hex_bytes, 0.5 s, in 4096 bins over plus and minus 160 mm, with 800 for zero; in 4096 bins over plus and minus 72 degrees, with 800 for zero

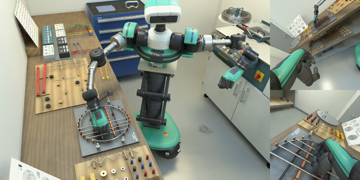R -137 938 812, 20 98 7, 34 -1 -94, 0, tips 18 37 106, 19 53 107, 6 45 64, -10 42 56, -22 42 51. L 516 771 987, -1 100 -1, 86 1 50, 5, tips 18 -32 106, 18 -61 108, 6 -44 74, -10 -41 66, -22 -39 59. Base. Camera 965, 1 63 78, 100 -1 0

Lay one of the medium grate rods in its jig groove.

800800800800800800F5C7FF7D48027EF84A7FE800800800800800800800800800800800800800800800F13800800800800800800800800800800800800800800800800800800
